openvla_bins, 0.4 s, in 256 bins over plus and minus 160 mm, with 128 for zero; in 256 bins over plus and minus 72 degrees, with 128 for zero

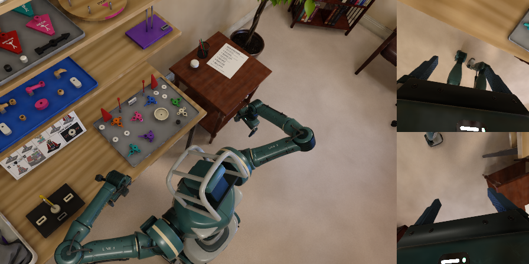R 249 -29 1609, -15 45 88, -58 -76 29, 110. L -355 281 1335, -15 45 88, 52 -72 46, 110. Base. Camera 1553, 15 -45 -88

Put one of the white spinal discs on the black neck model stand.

128 128 128 128 128 128 255 127 129 127 129 127 125 255 128 128 128
